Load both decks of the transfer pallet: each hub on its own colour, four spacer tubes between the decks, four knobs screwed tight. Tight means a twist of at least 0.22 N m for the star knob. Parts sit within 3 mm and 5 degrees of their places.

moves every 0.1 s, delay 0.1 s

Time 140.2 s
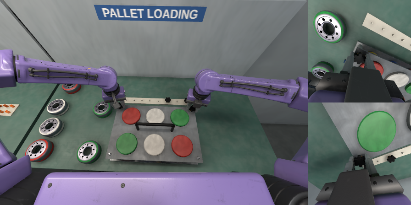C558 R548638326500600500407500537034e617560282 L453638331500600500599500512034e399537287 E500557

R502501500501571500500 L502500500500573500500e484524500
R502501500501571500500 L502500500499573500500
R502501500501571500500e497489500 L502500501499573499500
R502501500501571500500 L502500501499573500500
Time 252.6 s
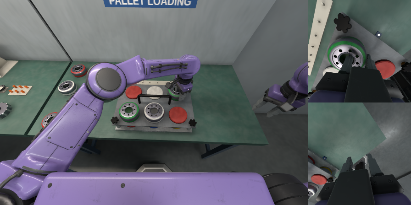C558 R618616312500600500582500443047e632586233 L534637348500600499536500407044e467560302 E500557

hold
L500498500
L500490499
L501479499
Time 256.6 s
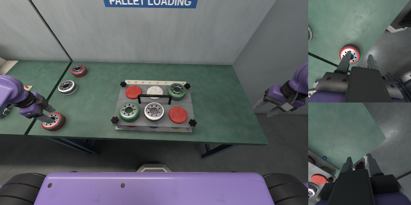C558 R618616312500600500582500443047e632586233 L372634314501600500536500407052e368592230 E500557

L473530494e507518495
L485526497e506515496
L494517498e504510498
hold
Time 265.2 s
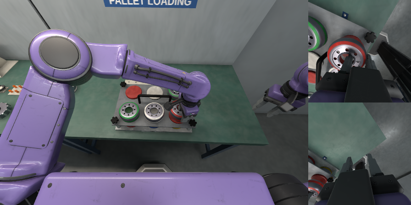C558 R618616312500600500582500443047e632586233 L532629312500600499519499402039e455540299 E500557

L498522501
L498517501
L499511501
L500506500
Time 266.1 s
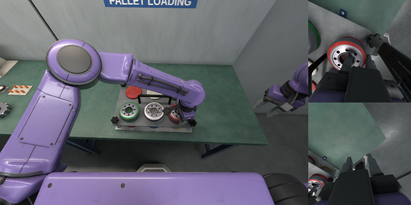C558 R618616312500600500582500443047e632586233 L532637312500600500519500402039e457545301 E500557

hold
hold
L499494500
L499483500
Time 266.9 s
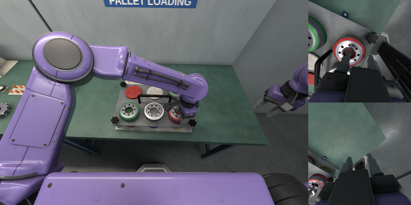C558 R618616312500600500582500443047e632586233 L532627313500600500519500402052e455541300 E500557

L466455509500494500500e462475492
L451465515500491500500e452478493
L439478518500489500500e445483493
L432489519499488500500e441489492
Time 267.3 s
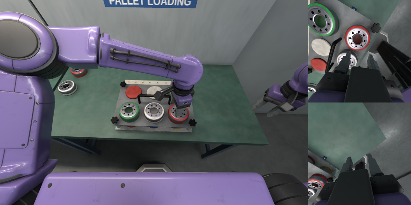C558 R618616312500600500582500443047e632586233 L521613316500600500526500403052e445533297 E500557

L428499519499488501500e440495491
L428506519499487501500e442500490
L428509519500487501500e443503488
L428509517500487501500e445505485
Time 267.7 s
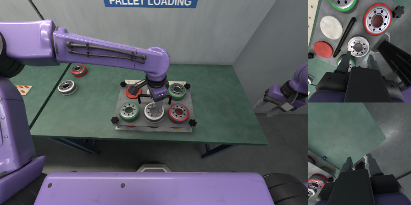C558 R618616312500600500582500443047e632586233 L499612322501600500539500408052e425530295 E500557

L427508516500487501500
L426507516500487501500
L425508516499487500500e448511476
L426509515499487500500e450515475
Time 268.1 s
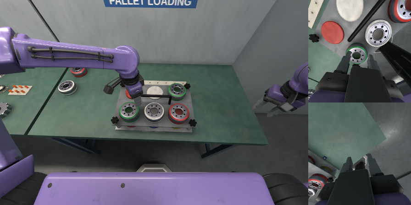C558 R618616312500600500582500443047e632586233 L475614328500600501551500414052e408531289 E500557

L426511515499487501500e453518474
L425513517500487501500e458519474
L426513518500487501500e463520475
L426514519500487501500e467521476
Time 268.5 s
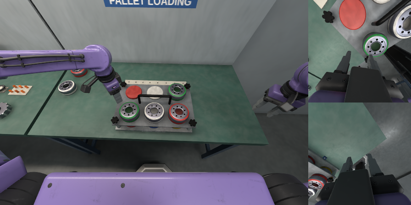C558 R618616312500600500582500443047e632586233 L451617333501600500563499422052e392537281 E500557

L427514519500487501500e471521478
L428513518500487501500e475521479
L427512518500487501500e478520480
L426512517500487501500e481519482
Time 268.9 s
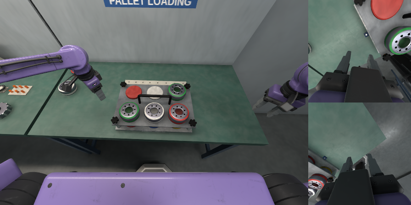C558 R618616312500600500582500443047e632586233 L428621339501600500574499432052e382544273 E500557

L425511518500487501500e484519485
L424511520500487501500
L425511521500487501500
L426512520500487501500
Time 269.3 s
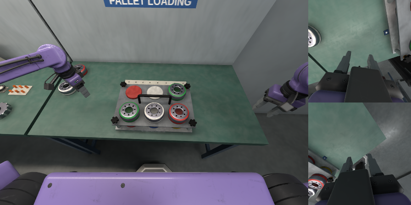C558 R618616312500600500582500443047e632586233 L405624345501600500583499444052e376550268 E500557

L427514519500487501500
L428516519500487501500
L429520519500488501500e505513516
L431525519500488501500e508516521
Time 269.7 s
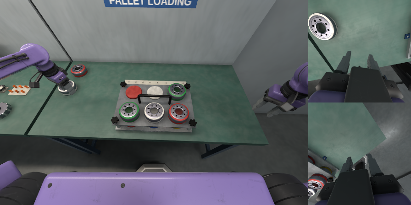C558 R618616312500600500582500443047e632586233 L381629351501600500590499456052e376553269 E500557

L441530516500490501500e509519522
L455534511500492502500e508521520
L471534505501495502500e505518515
L485529502
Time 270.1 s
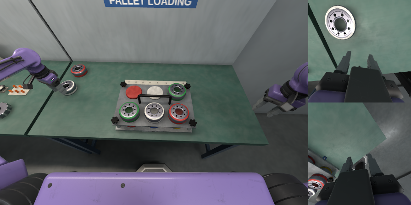C558 R618616312500600500582500443047e632586233 L364638356501600499594499466052e378558276 E500557

L493521500501499501500
hold
hold
hold
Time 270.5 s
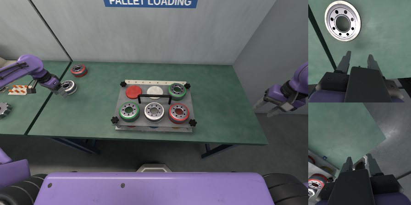C558 R618616312500600500582500443047e632586233 L361645356500600500594500467052e379562278 E500557

hold
hold
B501500500
B510500500
B525500500
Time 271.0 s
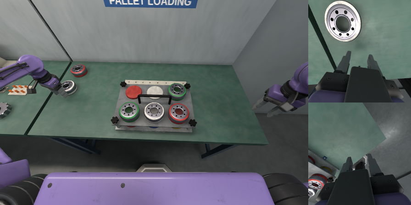C558 R618616312500600500582500443047e632586233 L361645357500600500594500467052e379562278 E500557

B540500500
L500504506 B546500501
B544500501
B532500500
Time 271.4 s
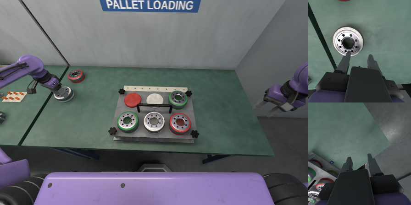C558 R618616312500600499582500443047e632586229 L361645356500600500594500467052e379562275 E500557

B516500500
hold
hold
hold
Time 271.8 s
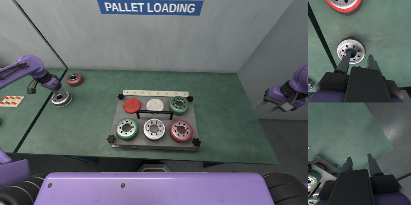C558 R618616312500600500582500443047e632586233 L361645357500600500594500467052e379562279 E500557

hold
hold
hold
hold
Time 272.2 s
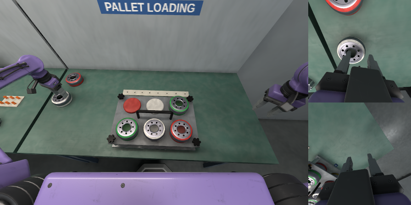C558 R618616312500600499582500443047e632586232 L361645356500600500594500467052e379562277 E500557

hold
hold
hold
L500508499
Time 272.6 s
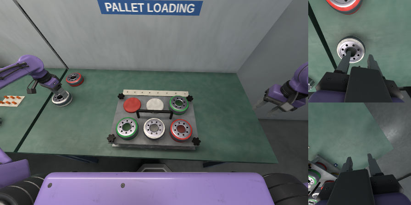C558 R618616312500600500582500443047e632586233 L361645356500600500594500467052e379562278 E500557

L499514496
L499522494
L500525495
L500526497
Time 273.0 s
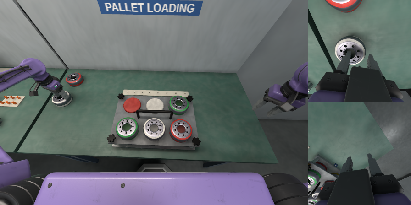C558 R618616312500600500582500443047e632586233 L361649355500600500594500467052e379563279 E500557

L501523499
L501518500
L501513500
hold
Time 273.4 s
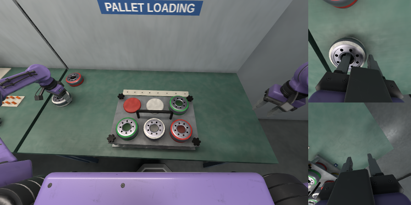C558 R618616312500600500582500443047e632586233 L361657355500600500594500467052e380566280 E500557

hold
L500501500
L500500500500500500476
hold
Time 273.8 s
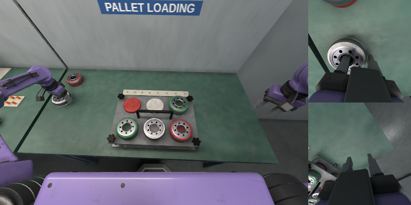C558 R618616312500600500582500443047e632586233 L361658355500600500594500467052e380567281 E500557

L500500500
hold
L500498500
L500490500
L499480500
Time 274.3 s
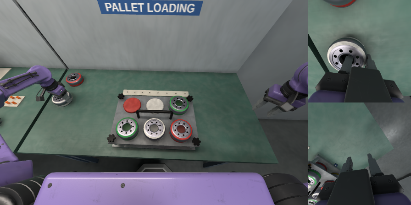C558 R618616312500600500582500443047e632586233 L361658355500600500594500467039e380567281 E500557

L499468500
L499462499
L501464498
L502472499
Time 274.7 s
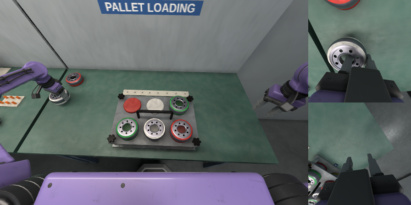C558 R618616312500600500582500443047e633586233 L361651355500600500595500467039e379563278 E500557

L502483500
Le498500497
hold
hold
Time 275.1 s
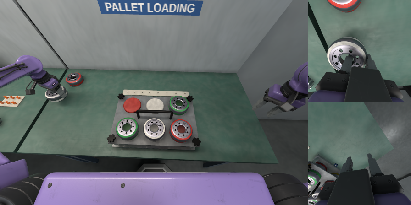C558 R618616312500600500582500443047e632586233 L361644355500600500594500467039e378560276 E500557

hold
hold
L510494499501498501500
L521491497501496501500
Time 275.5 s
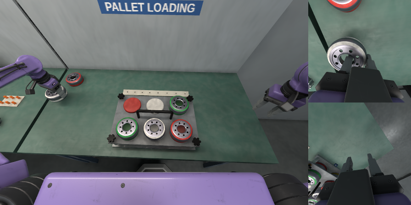C558 R618616312500600500582500443047e633586233 L361644354501600500594499467039e378561276 E500557

L538486496500492501500
L552482494500489501500
L563479493500487501500
L569478492500487500500e502481495
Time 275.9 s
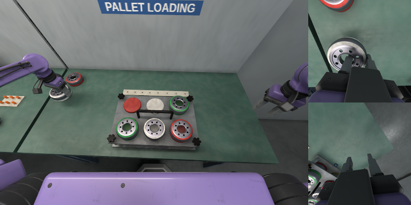C558 R618616312500600500582500443047e633586233 L373640353500600500597500476039e378557274 E500557

L570478491500486500500
L571478490500486500500
L571478490500486500500
L572478489500486500500e516475509
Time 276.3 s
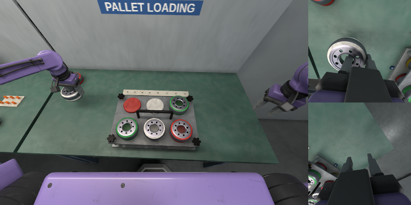C558 R618616312500600500582500443047e633586233 L395634351500600501600501492039e379551273 E500557

L572479490500486500500e520476513
L571480492500486500500e524475515
L571480494500486500500e529475518
L572480495500485500500
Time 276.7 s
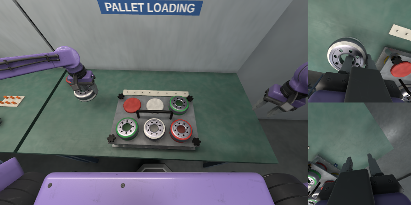C558 R618616312500600500582500443047e632586233 L418628348500600501600500508039e384543276 E500557

L572480495500485500500
L572480495500485500500e540475519
L572480493500486500500
L573481492500486500500
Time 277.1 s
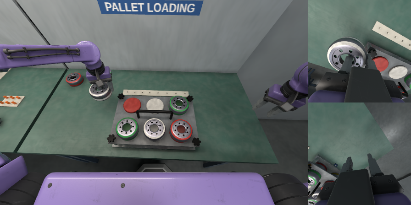C558 R618616312500600500582500443047e632586233 L441622346500600500597500525039e396534282 E500557

L573480492500486500500e548480515
L573480492500486500500
L572479491500486500500
L572480490500486500500
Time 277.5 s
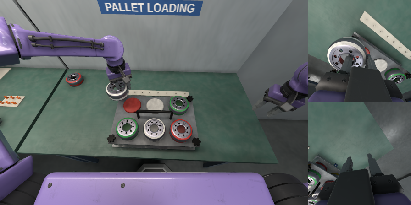C558 R618616312500600500582500443047e632586233 L464616344500600500592500540039e411527287 E500557

L571480490500486500500e553489506
L570483491500486500500
L567489493500486500500
L563498494500487500500
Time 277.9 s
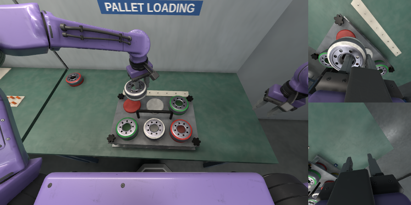C558 R618616312500600500582500443047e632586233 L487611341499600500584500554039e428523289 E500557

L552513494500489500500e544509508
L541527494500492500500
L525539495500495500500
L512543497
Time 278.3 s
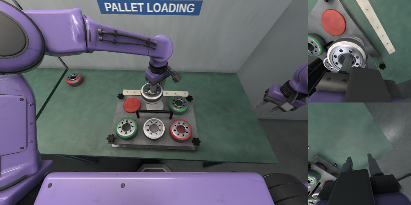C558 R618616312500600500582500443047e632586233 L503615339499600500577500564039e443525291 E500557

L504537498
L500528499
L499515499
hold
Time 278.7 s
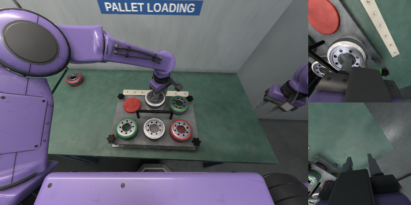C558 R618616312500600500582500443047e632586233 L506628338500600500576500565039e449530294 E500557

L499501499
hold
hold
hold
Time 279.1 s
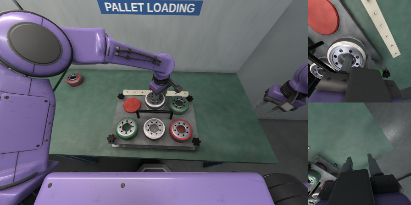C558 R618616312500600500582500443047e632586233 L506629338500600500576500565039e449530295 E500557

hold
hold
L499498499
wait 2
L499505499
L500512498e501507505
L500519497
L501520498
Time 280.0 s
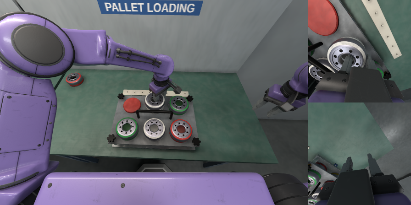C558 R618616312500600500582500443047e632586233 L505632338500600500576500565039e449531296 E500557

L500518499
L500513500
L499508500
hold
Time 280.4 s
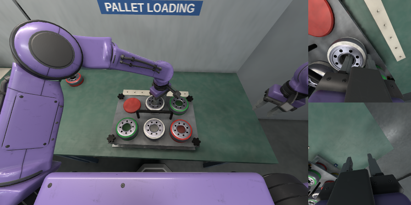C558 R618616312500600500582500443047e632586233 L506638338500600500576500565039e451535297 E500557

hold
hold
hold
L499503500500500500514
L499503500500500500513
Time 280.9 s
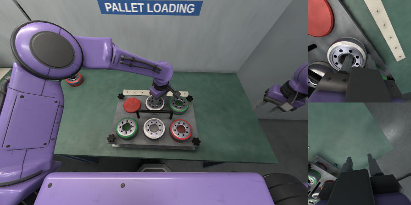C558 R618616312500600500582500443047e632586233 L506638338500600501576500565039e451535298 E500557

hold
hold
L500496499
L500485499
L497473499500499500500
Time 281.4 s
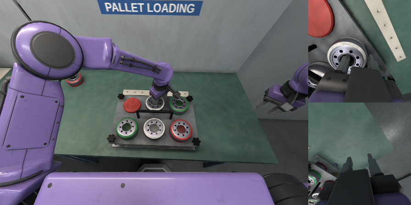C558 R618616312500600500582500443047e632586233 L505638338500600500576500565052e451535298 E500557

L493462500e486482490
L480462502500497500500e477481490
L463468507499496500500e467482491
L445479512499493500500e460485491
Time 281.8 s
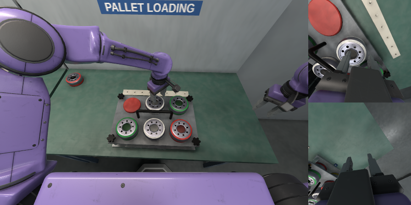C558 R618616312500600500582500443047e632586233 L502626338500600501575499567052e447529295 E500557

L434490513499492500500e456488492
L429498512500491500500e455493492
L427503512500490501500e456496492
L427506511500490501500e457499491
